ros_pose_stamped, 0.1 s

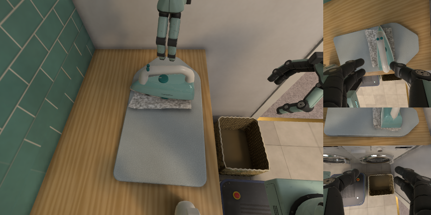R 427 228 159, 9 40 -91, 99 -11 5, 95, tips 0 -60 177, 15 58 179, -15 58 178. L 518 589 267, -15 6 -99, 98 -13 -15, 67, tips 0 45 176, 15 -44 178, -15 -44 178. Camera 97 571 604, 51 7 -86, 6 -100 -5
right_pose: {position: {x: 0.4270, y: 0.2282, z: 0.1587}, orientation: {x: -0.724, y: -0.656, z: -0.174, w: 0.121}}
right_gripper: {position: 0.0949}
right_thumb: {thumb_x: 0.0000, thumb_y: -0.0597, thumb_z: 0.1767}
right_index: {index_x: 0.0152, index_y: 0.0576, index_z: 0.1786}
right_middle: {middle_x: -0.0152, middle_y: 0.0579, middle_z: 0.1784}
left_pose: {position: {x: 0.5181, y: 0.5889, z: 0.2673}, orientation: {x: -0.750, y: -0.656, z: 0.036, w: 0.072}}
left_gripper: {position: 0.0667}
left_thumb: {thumb_x: 0.0000, thumb_y: 0.0454, thumb_z: 0.1764}
left_index: {index_x: 0.0152, index_y: -0.0436, index_z: 0.1782}
left_middle: {middle_x: -0.0152, middle_y: -0.0439, middle_z: 0.1778}

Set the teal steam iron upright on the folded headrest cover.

right_pose: {position: {x: 0.4271, y: 0.2280, z: 0.1588}, orientation: {x: -0.724, y: -0.656, z: -0.174, w: 0.121}}
right_gripper: {position: 0.0956}
right_thumb: {thumb_x: 0.0000, thumb_y: -0.0600, thumb_z: 0.1767}
right_index: {index_x: 0.0152, index_y: 0.0580, index_z: 0.1785}
right_middle: {middle_x: -0.0152, middle_y: 0.0583, middle_z: 0.1784}
left_pose: {position: {x: 0.4906, y: 0.5849, z: 0.2830}, orientation: {x: -0.762, y: -0.643, z: 0.039, w: 0.065}}
left_gripper: {position: 0.0673}
left_thumb: {thumb_x: 0.0000, thumb_y: 0.0457, thumb_z: 0.1764}
left_middle: {middle_x: -0.0152, middle_y: -0.0442, middle_z: 0.1779}
